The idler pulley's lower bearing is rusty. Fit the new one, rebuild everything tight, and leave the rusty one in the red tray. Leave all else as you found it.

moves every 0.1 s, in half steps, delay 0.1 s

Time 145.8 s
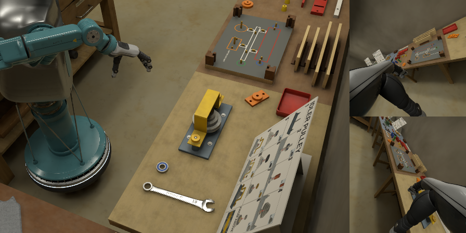C548 R450712500500600500596500530096t515488623i521606624m504606625e362661461 L444672598500600500404500470096t515512623i521394624m504394625e399660650

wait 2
R500502500 L500502500
Re502490498 Le499496504
Re503482496 Le499492506
R500500500e505478495 L500500500e499490506
Re505476495 Le499492506
Re507472495 L502502500e499490508
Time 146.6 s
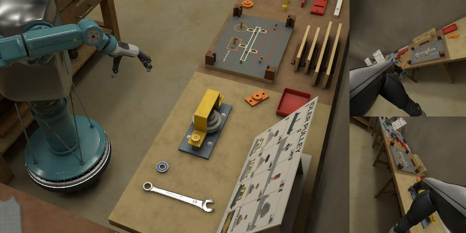C548 R450712500500600500596500530096t515488623i521606624m504606625e363658460 L444672598500600500404500470096t515512623i521394624m504394625e399659650

Re507468495 Le499488508
R500502500e509466496 L500502500e497486508
Re511464494 Le496484509
Re513460494 Le496482509
Re513458494 Le494480509
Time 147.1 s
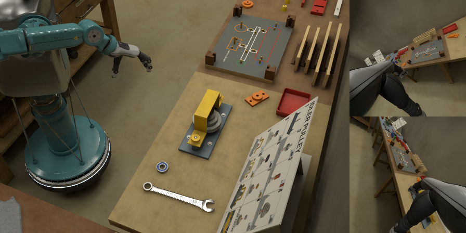C548 R451712500500600500596500529096t515488623i521606624m504606625e365650459 L445672598500600500405500470096t515512623i521394624m504394625e398655652

Re516462493 Le495482507
Re516462493 Le495482507
Re518464493 Le495480507
Re518466493 Le495480507
Re518470491 Le495482507
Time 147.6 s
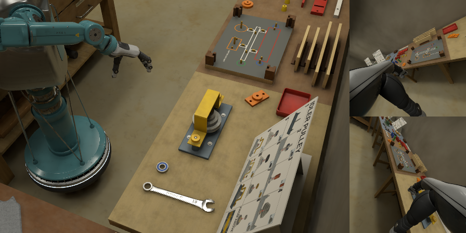C548 R451712500500600500596500530096t515488623i521606624m504606625e369639457 L445672598500600500405500470096t515512623i521394624m504394625e397650654

Re518474489 Le495480505
Re517480487 Le493478505
Re515486486 Le495480505
R498498500e513490484 L500498500e495482505
Re513494482 Le495480505
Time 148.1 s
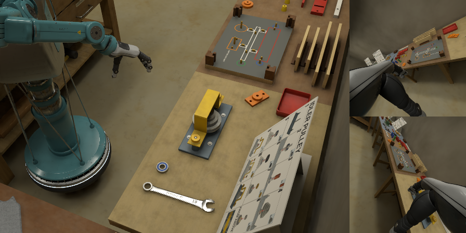C548 R451712500500600500596500530096t515488623i521606624m504606625e374633454 L445672598500600500404500470096t515512623i521394624m504394625e395645656

Re513496482 Le493476505
Re513498486 Le493480505
Re508498489 Le495484503
Re505498493 Le498488502
R500498500e505498495 Le498490502
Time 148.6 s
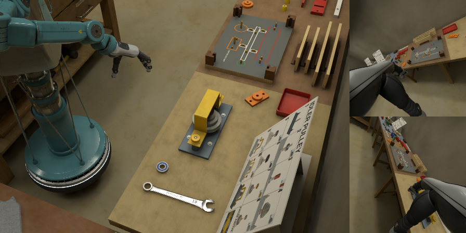C548 R450712500500600500596500530096t515488623i521606624m504606625e377632450 L445672597500600500404500470096t515512623i521394624m504394625e394639657

hold
L500496500
Re500500498 Le500496502
hold
hold
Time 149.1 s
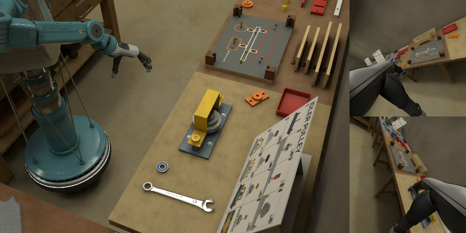C548 R450712500500600500596500530096t515488623i521606624m504606625e377632449 L445672598499600500404499470096t515512623i521394624m504394625e393638657

hold
L500500500
Lm500501500
R498500514500496500500t500506501i500494501m500494500 L493510507500502500500t500494501i500506501m500506500
R496500536500492500500t500511501i500489501m500488500 L483524517500506500500t500489501i500511501m500512500
R491502563500486500500t500511501i500488501m500488500 L470544531500512500500t500489501i500512501m500512500
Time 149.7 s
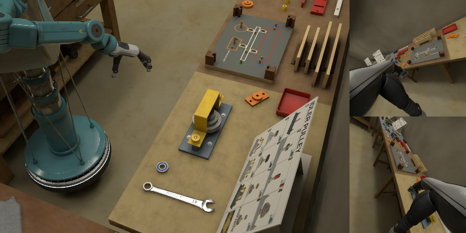C548 R450712500500600500595500530096t515489624i521604625m504605625e378632449 L444672598500600500404500471096t515511624i521396625m504396625e393638658

R484500587500482500500t500512500i500488500m500488500 L460560544500516500500t500487500i500512500m500512500
R480502602500478500500i500494500m500493500 L455572549500518500500t500494500i500502500m500502500
R478502608500476500500t500517500i500490500m500495500 L453576548500518502500t500483500i500510500m500506500
R478506608500476500500t500502500i500499500 L449578548500518502500t500498500i500502500m500503500
R481508606500478500500t500506500i500497500m500497500 L446574549500518500500t500498500i500503500m500505500e451540570
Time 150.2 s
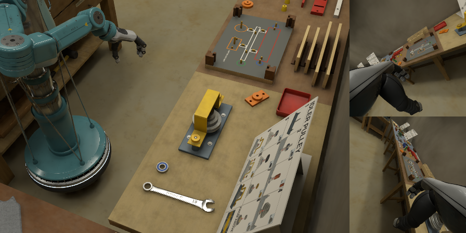C548 R446713523500600500589500546065t515508624i521587626m504589625e387656449 L434688609500600500401500484068t515493625i521411626m504409625e387649675

R482504598500480500500t502525496i500483498m500489499 L444574551500518500500t500489499i500507500m500505500e443536569
R485498583500482500500t500499500i500499500m500498500 L444574549500518502500t502468494i499520498m500510499
R490496555500488500500m500501500 L452566540500516502500t500495500i500503500m500503500
Rm500503500 L464556532500514502500t499514501i500493500m500498500
Rm500501500 L478536520500508500500
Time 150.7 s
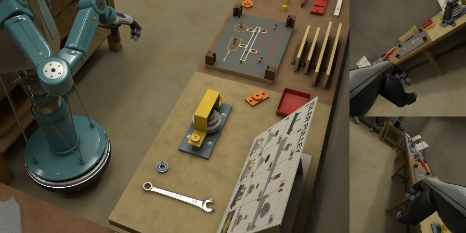C548 R442713546500600500580500560052t515515624i521581626m504584625e401685464 L420708621500600500400500501032t516470622i520427625m504420625e372660692

hold
Lt500504500
hold
hold
L500500500
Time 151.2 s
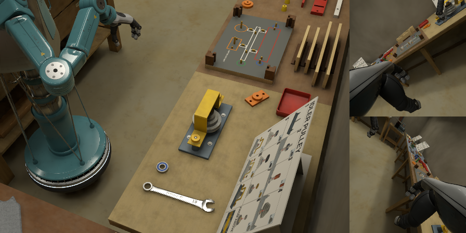C548 R442713546500600500580500561060t515510625i521584626m504585625e401685464 L417712624500600500400500504060t515491625i521416625m504416625e368663695

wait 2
B501500499
B505498494
B513495486
B523491476
B531487467
R504502501 B538483458
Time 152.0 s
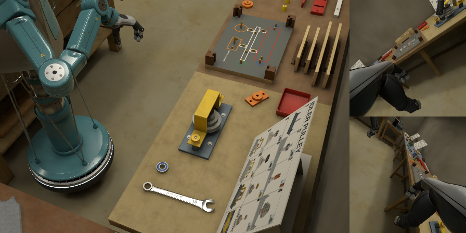C548 R446713541500600500582500557060t515510625i521584626m504585625e402685461 L424712620500600500400500508060t515491625i521416625m504416625e378663693

B545480451
B551478445
B555475440
B558473436
B560473434
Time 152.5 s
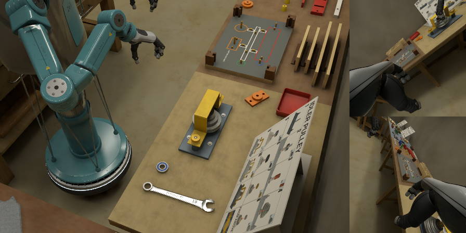C548 R466713515500600500592500540060t515510625i521584626m504585625e407685444 L460713596500600500404500528060t515491625i521416625m504416625e428663676

B561473433
B560472433
B558473435
B555475439
R498500500 B552477443
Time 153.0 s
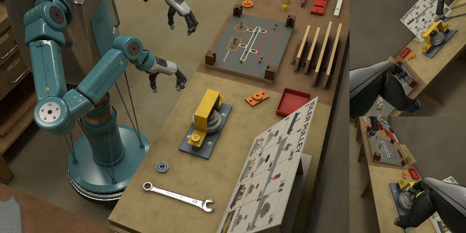C548 R482713474500600500599500516060t515510625i521584626m504585625e408685421 L497713554500600500414500551060t515491625i521416625m504416625e487663640

B547479449
B540482456
B533486464
B525490473
B516493482
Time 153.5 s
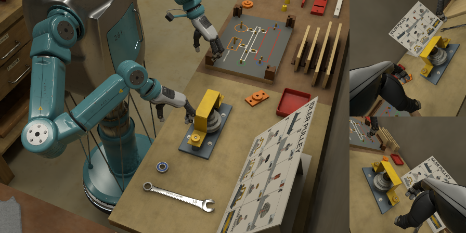C548 R488713443500600500600500497060t515510625i521584626m504585625e405685405 L517713518500600500425499566060t515491625i521416625m504416625e524663605

B508497491
hold
hold
hold
hold
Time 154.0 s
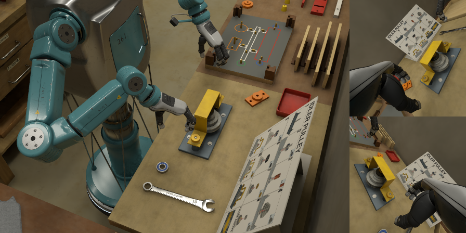C548 R488713438500600500600500493060t515510625i521584626m504585625e404685402 L520712512500600500427500569060t515491625i521416625m504416625e529663598

hold
Rt500498500i500502500
Rt500493501i501508501m500505501
Rt500486500i502515500m501512501
Rt500482499i502517499m502518500
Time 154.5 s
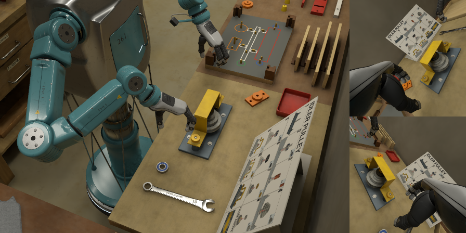C548 R488713438500600500600500493069t515505625i522590626m504588626e404685402 L520712512500600500427500569060t515491625i521416625m504416625e529663598

Rt500486498i502513498m502516499
Rt500492498
hold
hold
hold
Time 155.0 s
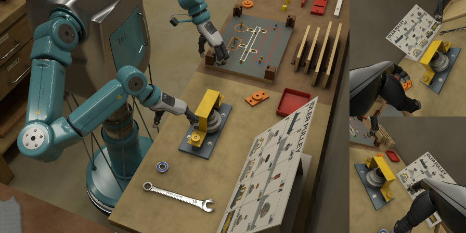C548 R488713437500600500600500493096t515488623i524605625m506606625e404685402 L520712512500600500427500569060t515491625i521416625m504416625e529663598

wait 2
R493518495t500507502i500497501m500497500
R484540487t500513502i500492501m500492500
R473562483t500516501i500488500m500488500
R465578479m500488500
R463584477t500509499i500496498m500488500
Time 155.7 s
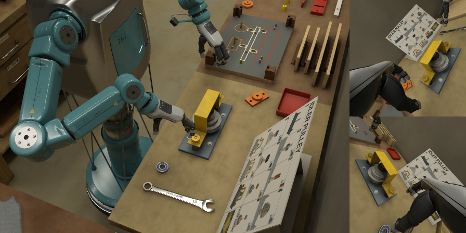C548 R485721435500600500600500493082t515500625i524596627m506598625e397684402 L520712512500600500427500569060t515491625i521416625m504416625e529663598

R464580475t500505500i500494499m500488500
R469562478t500506500i500495500m500495500
R477542484i500495500m500495500
R488522490t500503500i500495500
R496508497t500505500i500497500m500497500
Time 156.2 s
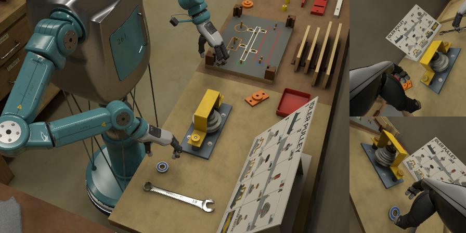C548 R476739430500600500600500494060t515510624i524586625m506584625e386678403 L520712512500600500427500569060t515491625i521416625m504416625e529663598

Rt501521497i499489499m500490498
Rt500503500i500497500m500498500
Rt500494500i501500500m500502500
Rm500505501
Ri500502500
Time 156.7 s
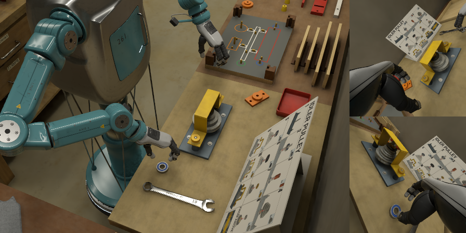C548 R476740429500600500600500494046t515518624i524579625m506579625e385678403 L520712512500600500427500569060t515491625i521416625m504416625e529663598

hold
R500502500
R503518496
R503536494
R503546496
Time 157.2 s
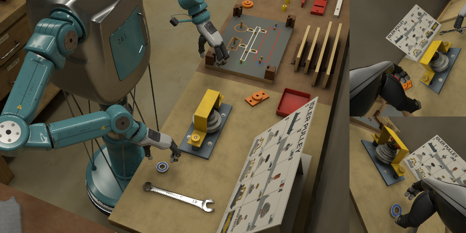C548 R476742429500600500600500493054t515512624i524581625m506581625e386679403 L520712512500600500427500569060t515491625i521416625m504416625e529663598

R500548500
R500542502
R498530502
R498516500
hold
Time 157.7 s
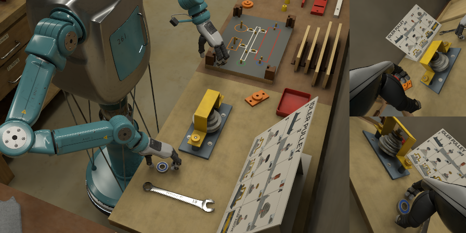C548 R476753429500600500600500493054t515512624i524581625m506581625e386686406 L520712512500600500427500569060t515491625i521416625m504416625e529663598

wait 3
Rt500506500i500495500m500495500
hold
Ri500495500m500495500
Rt500504500i500496500m500495500
Rt500504500i500496500m500495500
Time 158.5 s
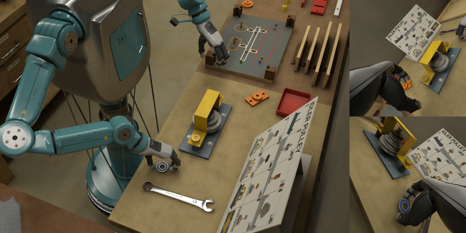C548 R476753429500600500600500493045t515517624i524577625m506576625e386686406 L520712512500600500427500569060t515491625i521416625m504416625e529663598

Ri500496500m500495500
Rt500503500i500496500m500495500
Rt500499500i500496500m501500500
Ri500496500m500501500
Ri500496500
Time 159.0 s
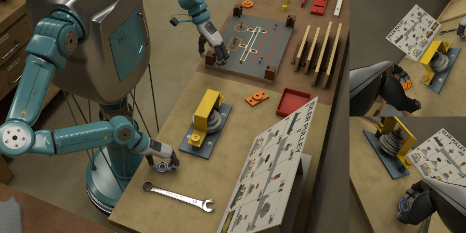C548 R476753429500600500600500493036t515520624i524571625m506571626e386686406 L520712512500600500427500569060t515491625i521416625m504416625e529663598

Rt500508499i500498500m500496499
Rt501515498i499497499m500493498
Rt501510499i500499500m500495499
Rt501511498i499496499m500494498
Rt501512498i499494499m500493498
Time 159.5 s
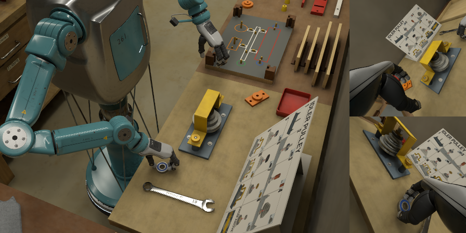C548 R476753429500600500600500493034t515522624i524569625m506571625e386686406 L520712512500600500427500569060t515491625i521416625m504416625e529663598

Ri499494498
Rt501514497i499493498m500491498
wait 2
R502480500t501515497
R505462507t501516496
R514462537i499493498m500491497
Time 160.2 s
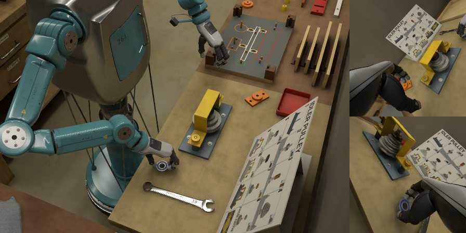C548 R476750429500600500600500494033t516522624i523569625m506570626e386685406 L520713512500600500427500569060t515491625i521416625m504416625e529663598

R521472573t501517496i499492498m500490497
R525482598t501519495i499491498m500489496
R527488607t501520495
R527492609
R523496608
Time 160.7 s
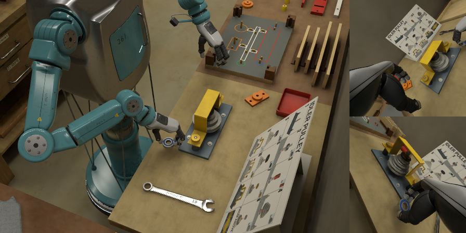C548 R482745451500600500600500493032t516522624i524568625m507570625e394700412 L520712512500600500427500569060t515491625i521416625m504416625e529663598

R521504599
R519510587e551552558
R514522559
R508532532
R504536513
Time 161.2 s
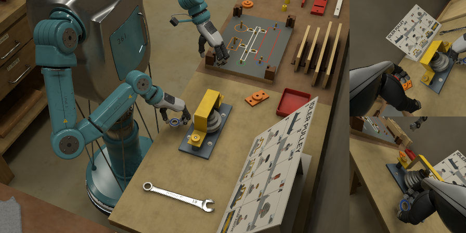C548 R487748472500600500600500493032t516522624i524568625m507570625e408716427 L520712512500600500427500569060t515491625i521416625m504416625e529663598

R501530504
R502518500
hold
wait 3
Rt500510498i499496499m500494498
Rt500499500i500499500m500499500
